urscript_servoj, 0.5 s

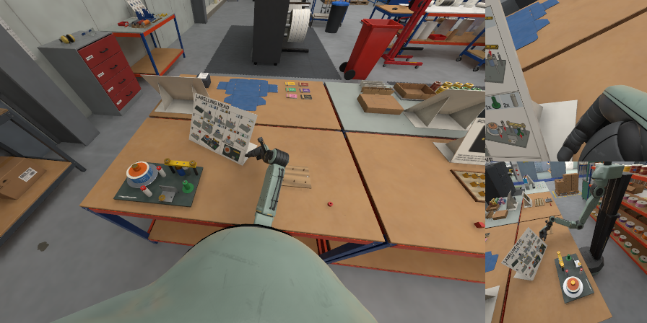R joints 10 16 100 28 -78 47, 697 47 79, 17 78 -60, 83 -44 -34, 3, tips 20 40 148, 22 70 149, 8 53 77, -14 51 69. Torso joints 656. Base. Head 7 52. Camera 105 9 769, 61 8 -79, 12 -99 0
servoj([0.1821, 0.2828, 1.7407, 0.4930, -1.3630, 0.8144])
rq_move(249)
set_thumb([0.020, 0.040, 0.148])
set_index([0.022, 0.070, 0.149])
set_middle([0.008, 0.053, 0.077])
set_ring([-0.014, 0.051, 0.069])
set_torso([0.656])
set_base([0.000, 0.000, 0.0000])
set_head([0.1246, 0.9065])

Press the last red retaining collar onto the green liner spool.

servoj([0.2377, 0.2688, 1.7686, 0.5254, -1.4014, 0.7763])
rq_move(218)
set_thumb([0.019, 0.031, 0.148])
set_index([0.020, 0.081, 0.150])
set_middle([0.008, 0.052, 0.088])
set_ring([-0.014, 0.048, 0.079])
set_base([0.000, 0.000, 0.0006])
